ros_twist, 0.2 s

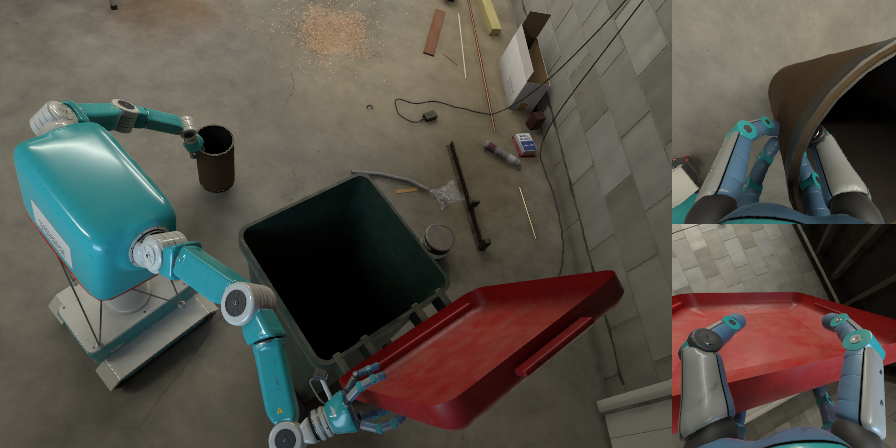R 195 -885 1124, 90 -32 30, -42 -81 40, 105, tips 0 -60 123, 59 0 123, 0 59 123, -65 0 122. L 573 345 306, 20 6 -98, 84 50 20, 7, tips 0 6 122, 13 0 122, 0 -14 122, -6 0 123. Camera -135 -841 2111, 45 26 -86, 71 -68 17

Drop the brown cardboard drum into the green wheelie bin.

right_twist: {linear: {x: 0.010, y: 0.000, z: 0.067}, angular: {x: 0.00, y: 0.00, z: 0.00}}
right_gripper: {position: 0.105}
right_thumb: {thumb_x: 0.000, thumb_y: 0.000, thumb_z: 0.000}
right_index: {index_x: 0.000, index_y: 0.000, index_z: 0.000}
right_middle: {middle_x: 0.000, middle_y: 0.000, middle_z: 0.000}
right_ring: {ring_x: 0.007, ring_y: 0.000, ring_z: -0.001}
left_twist: {linear: {x: -0.008, y: -0.002, z: 0.058}, angular: {x: -0.02, y: -0.01, z: -0.01}}
left_gripper: {position: 0.000}
left_thumb: {thumb_x: 0.000, thumb_y: 0.000, thumb_z: 0.000}
left_index: {index_x: 0.000, index_y: 0.000, index_z: 0.000}
left_middle: {middle_x: 0.000, middle_y: 0.000, middle_z: -0.005}
left_ring: {ring_x: -0.004, ring_y: 0.000, ring_z: 0.005}
